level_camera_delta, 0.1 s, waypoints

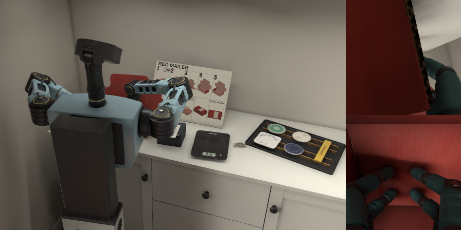R -179 1040 1630, 1 100 0, -99 1 13, 22, tips 18 -21 130, 19 18 129, -19 17 129, -19 -18 130. L -325 991 1657, 1 50 87, -97 -21 13, 6, tips 19 12 132, 19 -10 128, -19 -15 131, -19 -1 125. Base. Camera 1056, 1 51 86, 100 -1 0

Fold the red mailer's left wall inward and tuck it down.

R500510500501500501506t500499501i500504502m500504501r500497501 L498500502497500496503t500502500i500498500m500498500r500502500 B500500500
